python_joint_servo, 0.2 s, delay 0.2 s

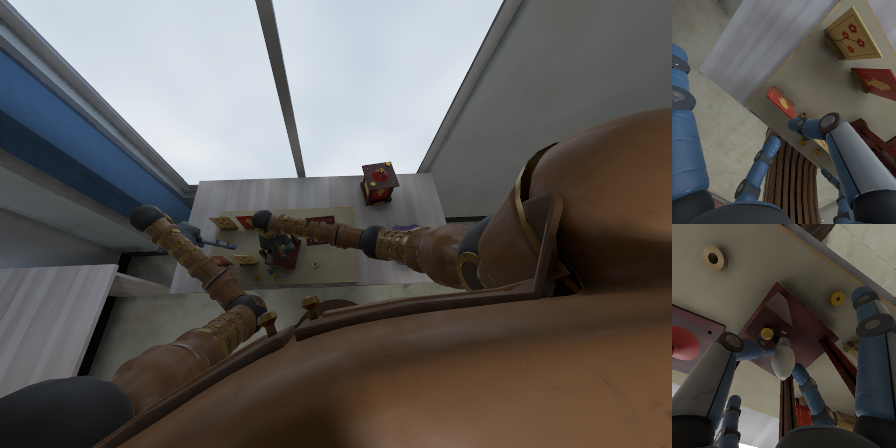R joints 8 24 -68 75 22 -84 0, 528 98 838, 1 0 -100, 56 83 1, 37, tips 0 -29 178, 123 0 174, 1 28 178, -121 0 175. L joints -33 16 61 99 -14 -106 131, 576 397 970, 0 0 -100, 95 -31 0, 24, tips 0 22 179, 145 0 158, 0 -21 179, -145 0 158. Torso joints 623. Camera 95 -20 1846, 41 -15 -90, -35 -94 0
right.servo_j([0.147, 0.422, -1.192, 1.307, 0.386, -1.471, 0.003])
right.gripper.move(0.037)
right.move_thumb(0.000, -0.029, 0.178)
right.move_index(0.123, 0.000, 0.174)
right.move_middle(0.001, 0.028, 0.178)
right.move_ring(-0.121, 0.000, 0.175)
left.servo_j([-0.576, 0.275, 1.061, 1.733, -0.250, -1.857, 2.287])
left.gripper.move(0.024)
left.move_thumb(0.000, 0.022, 0.179)
left.move_index(0.145, 0.000, 0.158)
left.move_middle(0.000, -0.021, 0.179)
left.move_ring(-0.145, 0.000, 0.158)
torso.move(0.623)

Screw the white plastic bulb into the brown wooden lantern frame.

right.servo_j([0.189, 0.471, -1.305, 1.307, 0.450, -1.444, -0.338])
right.gripper.move(0.040)
right.move_thumb(0.000, -0.030, 0.179)
right.move_index(0.144, 0.000, 0.160)
right.move_middle(0.000, 0.030, 0.179)
right.move_ring(-0.143, 0.000, 0.160)
left.servo_j([-0.576, 0.274, 1.061, 1.732, -0.249, -1.856, 2.288])
left.gripper.move(0.023)
left.move_index(0.146, 0.000, 0.158)
left.move_ring(-0.146, 0.000, 0.158)
